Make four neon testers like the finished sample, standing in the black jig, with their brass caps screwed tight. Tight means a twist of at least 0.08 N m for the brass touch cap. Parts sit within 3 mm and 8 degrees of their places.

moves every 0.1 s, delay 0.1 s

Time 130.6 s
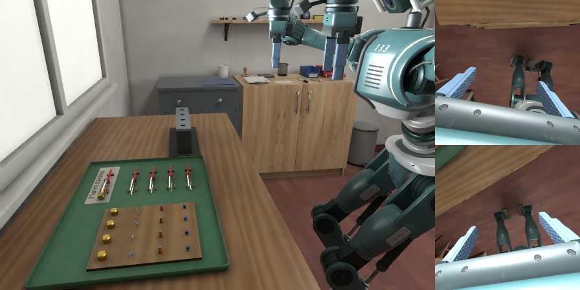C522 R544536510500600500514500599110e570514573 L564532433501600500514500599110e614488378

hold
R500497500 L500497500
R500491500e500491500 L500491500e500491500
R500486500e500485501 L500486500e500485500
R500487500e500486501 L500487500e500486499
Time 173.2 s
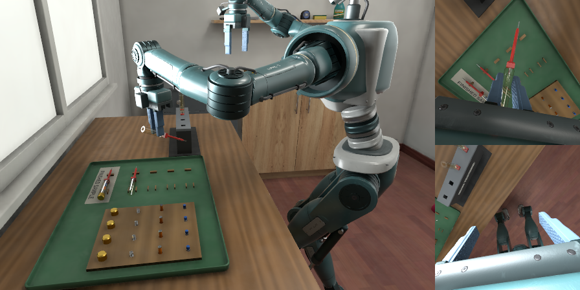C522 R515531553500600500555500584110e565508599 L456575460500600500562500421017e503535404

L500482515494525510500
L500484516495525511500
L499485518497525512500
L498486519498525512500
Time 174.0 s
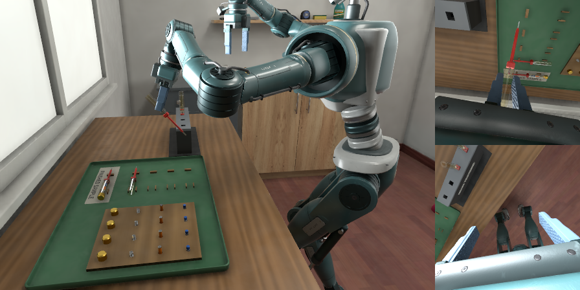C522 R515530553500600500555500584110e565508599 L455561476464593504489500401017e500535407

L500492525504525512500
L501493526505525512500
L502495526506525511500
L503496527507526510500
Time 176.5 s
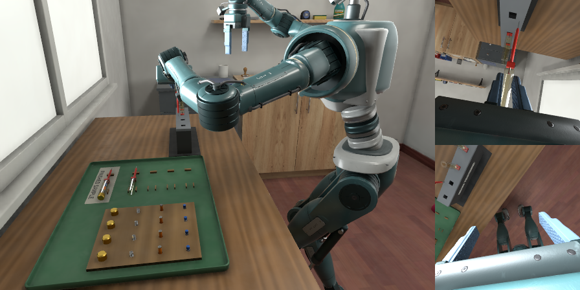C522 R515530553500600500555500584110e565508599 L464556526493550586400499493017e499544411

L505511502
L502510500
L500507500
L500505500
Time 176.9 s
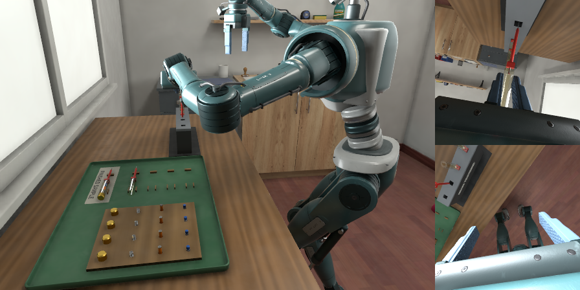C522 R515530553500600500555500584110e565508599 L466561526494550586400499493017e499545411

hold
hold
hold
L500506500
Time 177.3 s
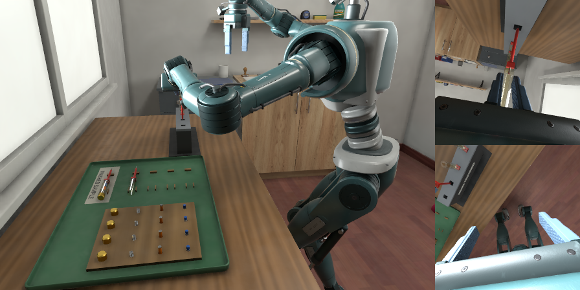C522 R515530553500600500555500584110e565508599 L466562527494550586400499493017e500545410

L500514500
L501525500
L501532499
L501530499
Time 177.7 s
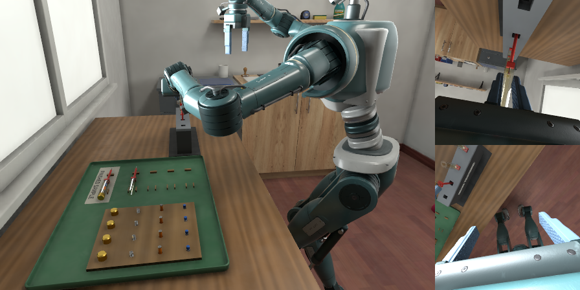C522 R515530553500600500555500584110e565508599 L466570526494550586400499493017e501548410

L500524499
L500518500
L500513500
L500507500
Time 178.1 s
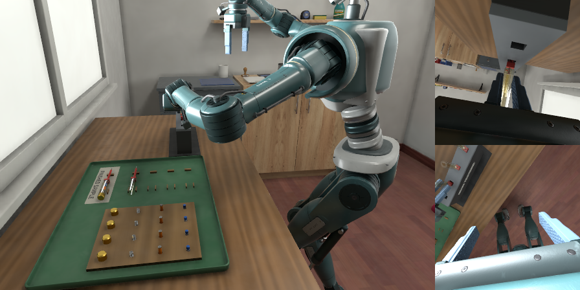C522 R515530553500600500555500584110e565508599 L466579527494550587400499493017e502551410

L500504499
L500502499
hold
hold
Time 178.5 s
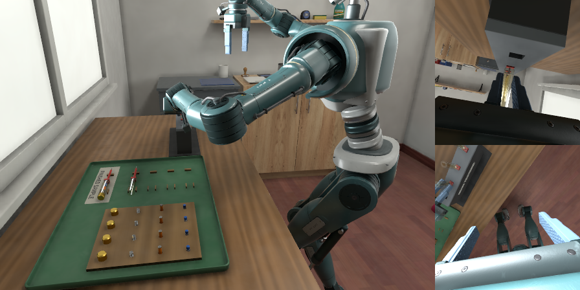C522 R515530553500600500555500584110e565508599 L466581527493550587400499493017e502551410

L500501499499500499517
hold
hold
hold
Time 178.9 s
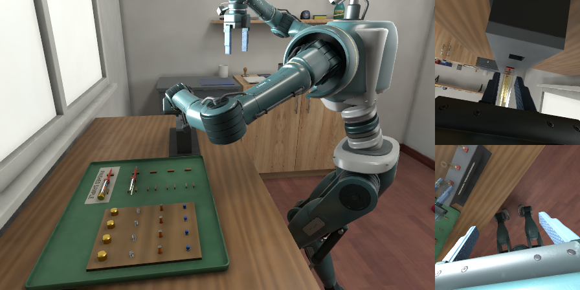C522 R515531553500600500555500584110e565508599 L466581526494550586400500493034e502551410

hold
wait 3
L500499497
L501496490
L501493481499498500500
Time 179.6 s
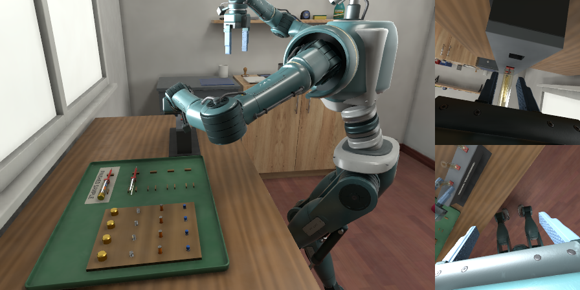C522 R515531553500600500555500584110e565508599 L466581525494550586400500493034e502550409

L500491474497495500500
L499492473494489499500
L497495475491482498500
L496497477489477497500
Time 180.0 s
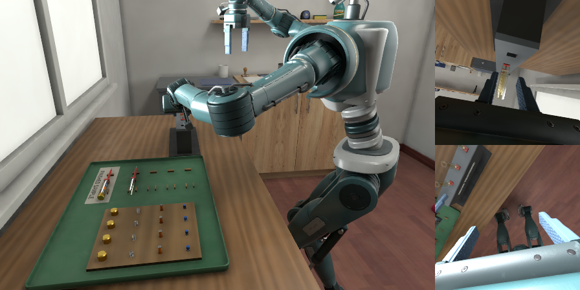C522 R515530553500600500555500584110e565508599 L466578514484556581402500480034e507540400

L495497476489475496500
L493496475490475495500
L494497474490474494500
L495498474490474493500
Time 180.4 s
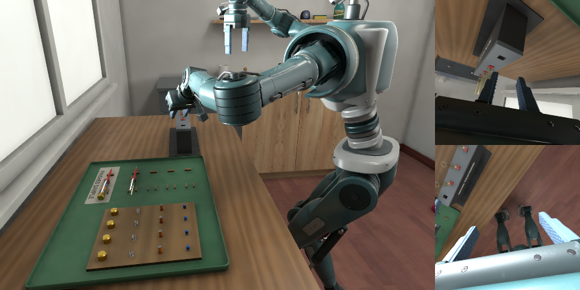C522 R515530553500600500555500584110e565508599 L464576503461570560416500446034e508536398

L496499475491475492500
L496501475491475490500
L496502475492475489500
L496503476493475489500
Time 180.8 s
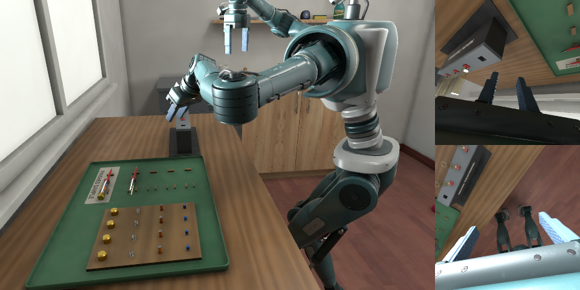C522 R515530553500600500555500584110e565508599 L462576492453582533442500418034e506538401

L496503476494475489500
L495503477496475489500
L495504477497475488500
L495505478497475487500e494499506
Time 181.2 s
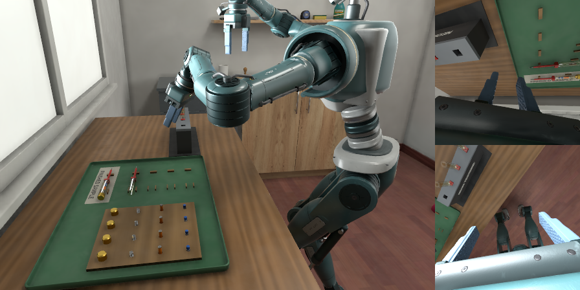C522 R515530553500600500555500584110e565508599 L459577481459591510477500403034e503539404

L495505480499475487500e495500506
L494505481500475488500
L494506480501475488500
L493506481502475488500
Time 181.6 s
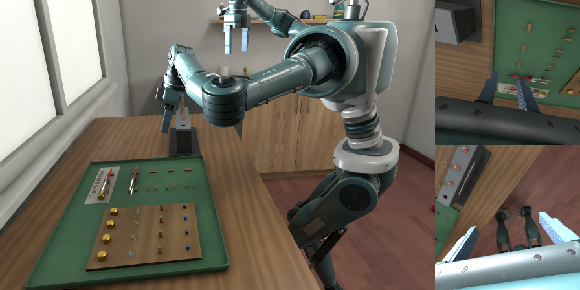C522 R515530553500600500555500584110e565508599 L457580471477597497516500401034e501540406

L492507482503475489500
L491508483505475489500
L491508483506475489500
L492508484507476490500
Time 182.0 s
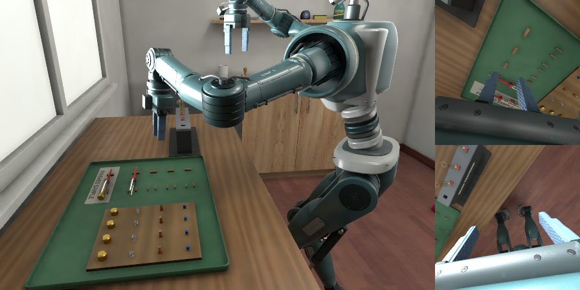C522 R515530553500600500555500584110e565508599 L454583463496600498552500415034e502540406

L491507485508476491500
L490507485508475492500
L490507485509475493500
L490506485510475494500
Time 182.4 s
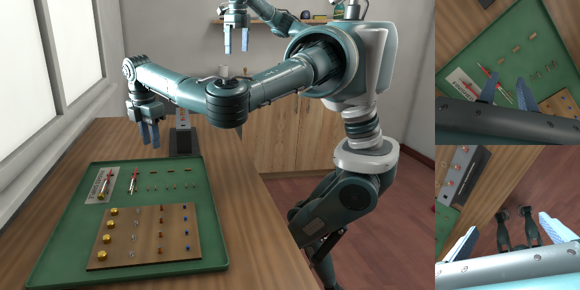C522 R515530553500600500555500584110e565508599 L450586457508599511580500440034e504539403

L489506485511475495500
L488506486511476495500
L488506486511475496500
L488506487511476498500
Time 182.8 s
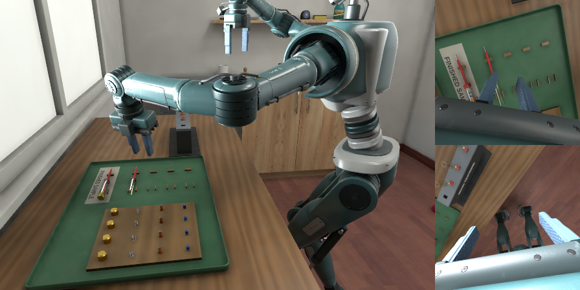C522 R515530553500600500555500584110e565508599 L445589450508595531597500475034e508536398

L489506488511478499500
L491506490510481500500
L493506492508484501500
L495508494505488501500
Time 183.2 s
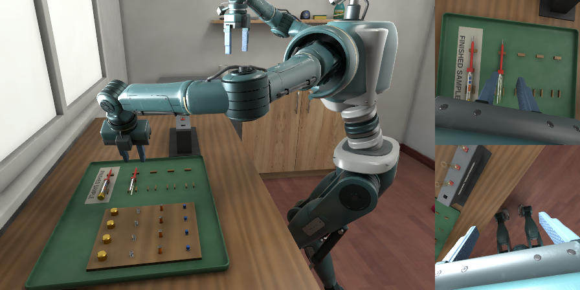C522 R515530553500600500555500584110e565508599 L441592445497589546600500507034e513531393

L496513495502495500500
L497515496501499500500
L499510498
L500504499
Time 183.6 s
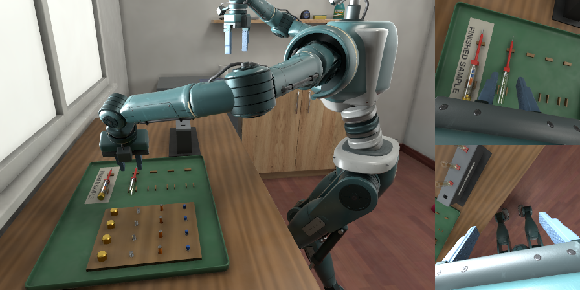C522 R515531553500600500555500584110e565508599 L439597443493587549599500514034e513532393

L500502500
hold
hold
hold
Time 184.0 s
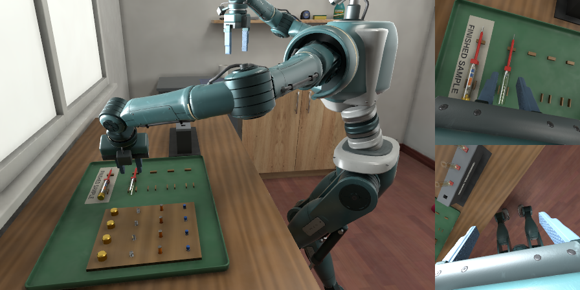C522 R515530553500600500555500584110e565508599 L439598443493587549599500514034e513532393

hold
L500505500
L500510500
L500516501
L500518501
L500517501
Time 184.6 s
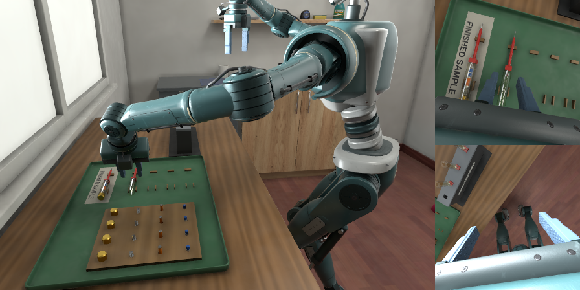C522 R515530553500600500555500584110e565508599 L439603444493587549599500514034e512535394

L500513500
L500509499
L500505499500499500466
hold
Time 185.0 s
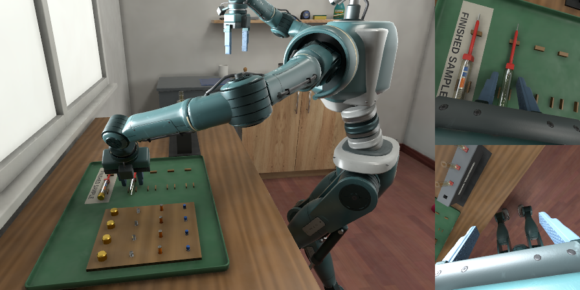C522 R515530553500600500555500584110e565508599 L439608444493587549599500514034e512536395

hold
hold
hold
hold
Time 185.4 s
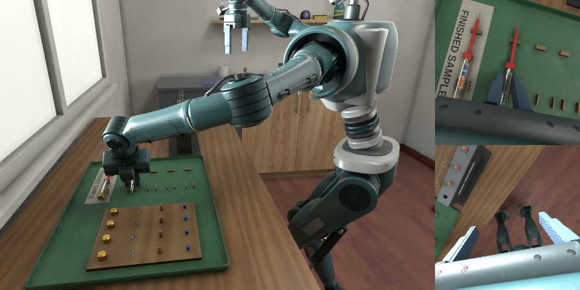C522 R515530553500600500555500584110e565508599 L439608444492587549599500515017e512536395

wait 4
L500499500
L499492500
L499484500499501500500
L501476502498504499500
L503472505496508499500
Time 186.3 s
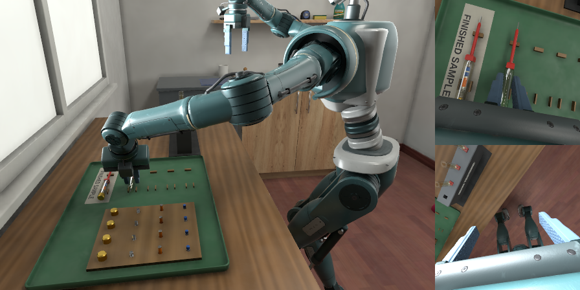C522 R515530553500600500555500584110e565508599 L439603444493587548599500514017e512535395

L505476507492516500500
L507482509489522500500
L507485510488524501500
L506485510488525502500
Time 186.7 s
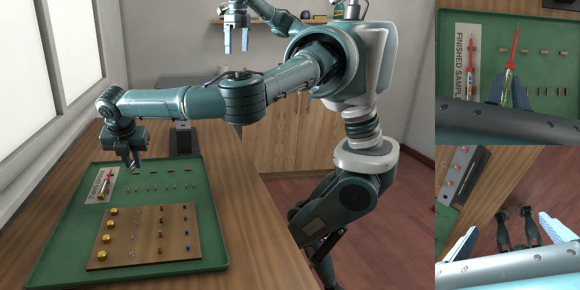C522 R515531553500600500555500584110e565508599 L441593447504593537599500488017e508538399

L507485510488526503500
L507485510488526505500
L506484510489525506500
L504483510490525506500
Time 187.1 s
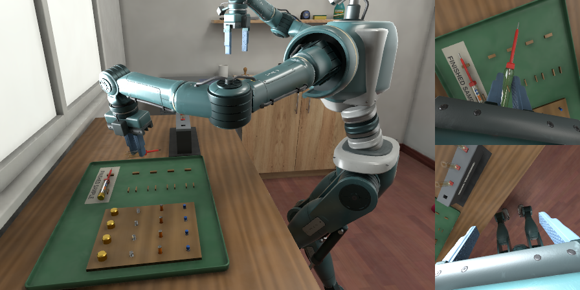C522 R515531553500600500555500584110e565508599 L444587451509598516587500450017e503540404

L503484511491525507500
L504484512491525509500
L504483512492525510500
L503483512493525510500
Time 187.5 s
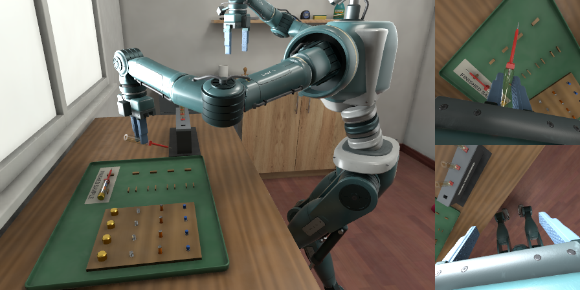C522 R515531553500600500555500584110e565508599 L446579456500600500562500421017e501539407

L503484513494525510500
L503484514496525511500
L502484514497525511500
L502485515498525512500
